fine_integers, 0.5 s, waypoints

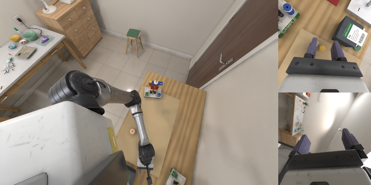R -157 -241 1080, -85 49 -20, -41 -35 84, 94. L 131 -169 158, -30 -64 -71, -90 43 0, 43. Base. Head 69 67. Camera 181 54 906, 14 36 -92, 93 -36 0
-15674,-24093,107994,15748,-15588,-17473,9400,13071,-16879,15818,12940,-20529,5321,4318,0,0,0,11976,11688

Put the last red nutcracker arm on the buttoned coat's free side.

-15665,-24098,107974,15747,-15589,-17473,9400,13026,-16575,10727,12943,-20529,5312,4318,-13,-19,1,11971,11686
